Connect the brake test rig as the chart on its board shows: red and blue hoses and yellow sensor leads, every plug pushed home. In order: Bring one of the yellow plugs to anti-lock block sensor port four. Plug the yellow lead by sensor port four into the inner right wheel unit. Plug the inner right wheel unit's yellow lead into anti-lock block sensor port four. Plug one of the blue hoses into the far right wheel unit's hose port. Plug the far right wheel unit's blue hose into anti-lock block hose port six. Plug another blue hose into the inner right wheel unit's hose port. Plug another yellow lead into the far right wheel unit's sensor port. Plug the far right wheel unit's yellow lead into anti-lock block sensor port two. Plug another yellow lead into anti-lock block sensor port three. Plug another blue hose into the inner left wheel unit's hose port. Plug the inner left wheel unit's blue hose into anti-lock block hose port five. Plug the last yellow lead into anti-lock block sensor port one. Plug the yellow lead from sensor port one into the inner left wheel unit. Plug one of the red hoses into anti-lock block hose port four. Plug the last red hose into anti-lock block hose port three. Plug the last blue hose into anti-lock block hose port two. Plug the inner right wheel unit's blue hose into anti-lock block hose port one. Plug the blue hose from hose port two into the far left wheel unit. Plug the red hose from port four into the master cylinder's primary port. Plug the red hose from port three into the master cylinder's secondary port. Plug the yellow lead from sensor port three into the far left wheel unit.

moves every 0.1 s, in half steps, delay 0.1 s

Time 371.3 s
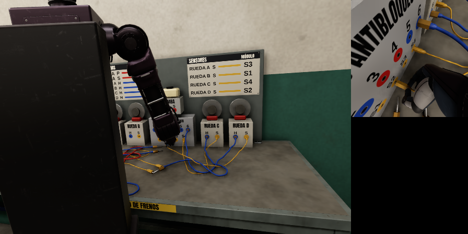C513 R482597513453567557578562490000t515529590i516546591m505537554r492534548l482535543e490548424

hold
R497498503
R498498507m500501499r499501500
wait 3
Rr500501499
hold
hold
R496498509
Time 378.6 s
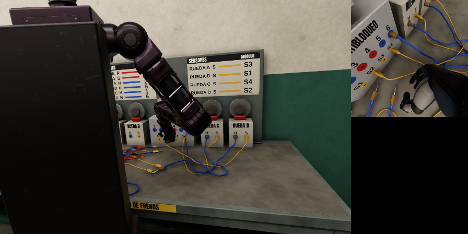C513 R481582489447569550576564493012t514522591i514557591m505536562r491534556l482533550e515540410

hold
hold
hold
R499500498
R503500497 B500501501
R507500496 B501502502
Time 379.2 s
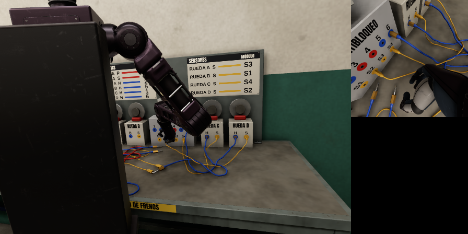C513 R481583489447568550576564493012t514522591i514557591m505536562r491534556l482533550e515540410

R509500496500502500500 B502503503
R514498496 B502505504
R519498495500502500500 B502506505
R522500490500502500500 B502506506
R526500487500504500500 B503507507
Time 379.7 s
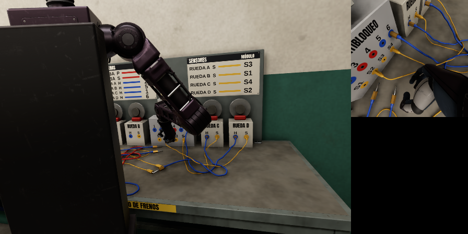C513 R481583490447568550576565493012t514522591i514557591m505536562r491534556l482533550e515539410

R532498488 B503509508
R534500488500504500500 B504509509
R536500488500504500500 B504510510
R540500487500504498500e527478482 B504511511
R544500485500506498500 B505512511
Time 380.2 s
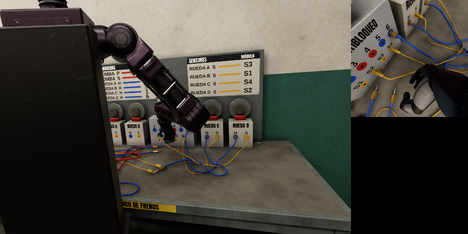C513 R481583489446568550576565493012t514522591i514557591m505536562r491534556l482533550e513536409

R545498483500506500500 B505512512
R548500483500506500500 B505513512
R552500482500506500500 B505514513
R553500480500506500500 B506514514
R553500479500506500500 B506514514
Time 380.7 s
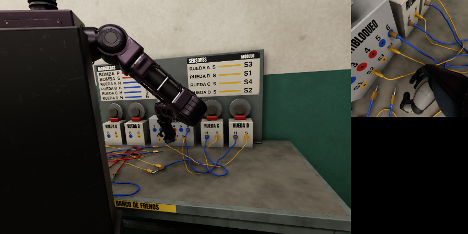C513 R481583489447568550576565493012t514522591i514557591m505536562r491534556l482533550e511530408

R557500479500506498500e528468473 B506515514
R558500480500506498500e527466476 B506516515
R556498480500506500500 B506516515
R558500479500508500500 B506516515
R560500477500508500500 B506516515
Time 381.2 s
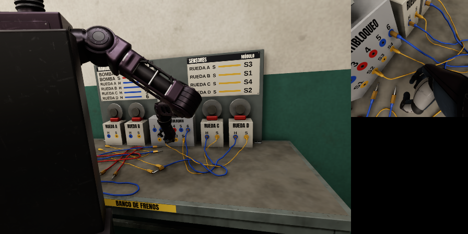C513 R481583490446568550576565493012t514522591i514557591m505536562r491534556l482533550e507523408

R558500478500506500500 B506515515
R558498479500506498500 B506515515
R559500480500506498500 B506515515
R557500478500508500500e513476479 B506515514
R553500479500506500500 B505515514
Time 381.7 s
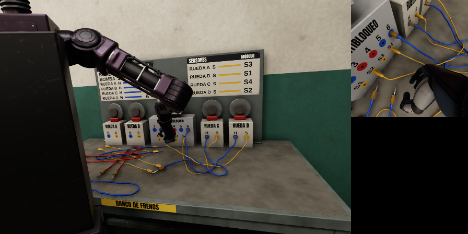C513 R481583490447568550576565493012t514522591i514557591m505536562r491534556l482533550e500517408

R553500482500506500500 B505515514
R552500483500506498500 B505514513
R550500481500506498500 B506513512
R548498482500506500500 B505513512
R544498484500506500500 B505512512
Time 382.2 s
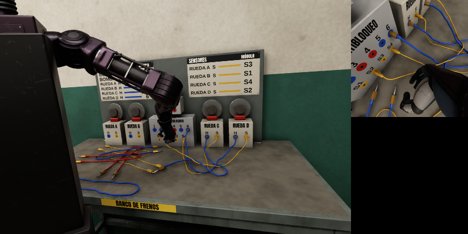C513 R481583489447568550576564493012t514522591i514557591m505536562r491534556l482533550e492513408

R540500484 B504511511
R538500487500504500500 B504510510
R536500489500504500500e506486494 B504510509
R532500489500504498500 B503509508
R526498491500504498500 B503508507
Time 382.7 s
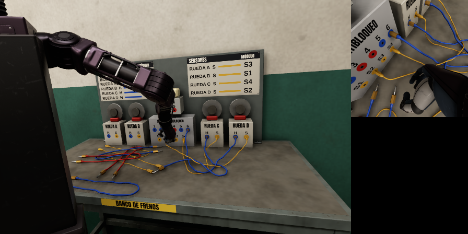C513 R481583489446568550576565493012t514522591i514557591m505536562r491534556l482533550e486510409

R525498489500504500500 B503507507
R521500491 B502506506
R516500495500502500500 B502504505
R512500495 B502503504
R508500497 B501503502
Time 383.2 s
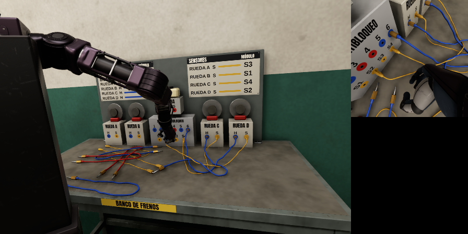C513 R481583489446568550576565493012t514522591i514557591m505536562r491534556l482533550e482508409

R504500498
hold
R498498500
hold
hold
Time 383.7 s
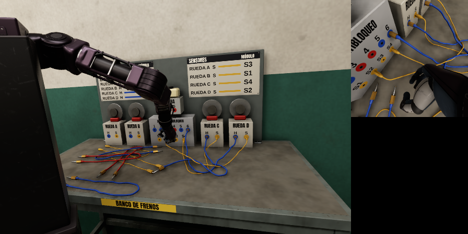C513 R482583489446568550576565493012t514522591i514557591m505536562r491534556l482533550e481508409

hold
E499500
E487500
E461500
E431500
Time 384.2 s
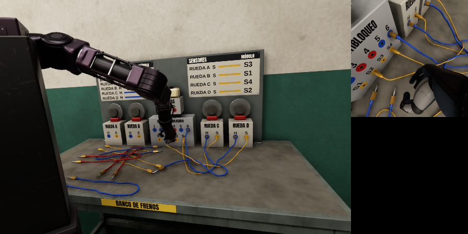C513 R482583489446568550576565493012t514522591i514557591m505536562r491534556l482533550e481508409

E412500
E414500
E438500
hold
hold
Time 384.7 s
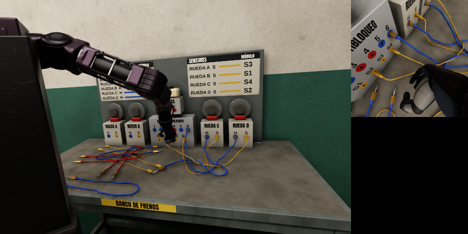C513 R482583489446568550576565493012t514522591i514557591m505536562r491534556l482533550e481508409

hold
hold
hold
hold
R496500495500500494500
R494500491500500485500e492514486
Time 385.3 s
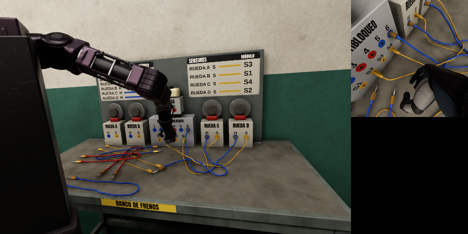C513 R482583489447568550576564493012t514522591i514557591m505536562r491534556l482533550e481508409

R492500486498498475500e484528476
R491500482498498468500e478538472
R491500482498500464500e473542470
R491500482499500461500e475538476
R489500483500500463500
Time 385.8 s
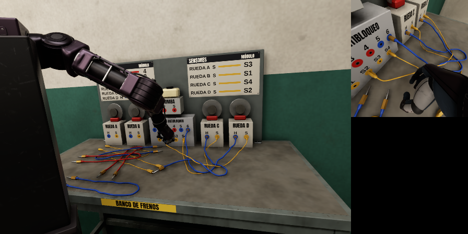C513 R481583485465580549590544493012t514522591i514557591m505536562r491534556l482533550e477515403

R491502482498500464500
R491502482498500464500
R489502483498498462500
R487502484500498463500
R487502484499502466500e480522497
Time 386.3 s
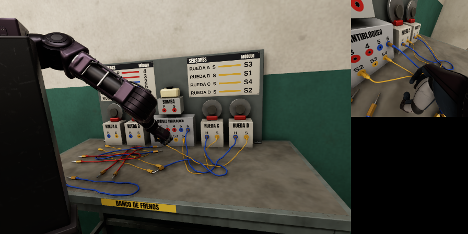C513 R480584480491588547599513494012t514522591i514557591m505536562r491534556l482533550e472521399

R490502485499514477500e478526505
R490500491499526487500e463542504
R494494502503528497500e391600486
R495500493499524498500e324630481
R492508480495522498500e338602494
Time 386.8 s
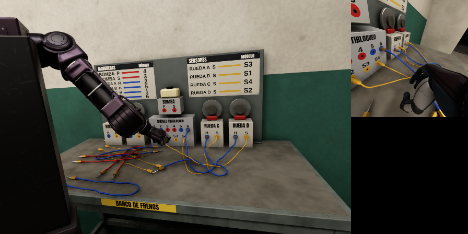C513 R479583478511587547598500478012t514522591i514557591m505536562r491534556l482533550e460533398

R491508482497522497500e382560518
R495504489498528496500e387548540
R495506489498534496500e378544556
R491506489497536497500e384532564
R489502489498536496500e402518568
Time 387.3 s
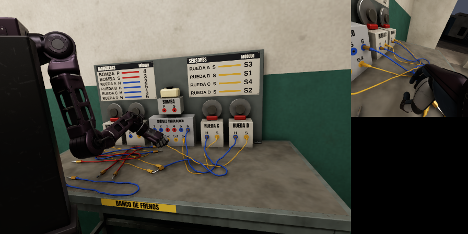C513 R478585474523588541590497456012t514522591i514557591m505536562r491534556l482533550e425552403

R491502489498538496500e417508568
R493502488498538496500e429502570
R493502488498538496500e438496570
R492502490498538494500e446492569
R492502490496536495500e456488567
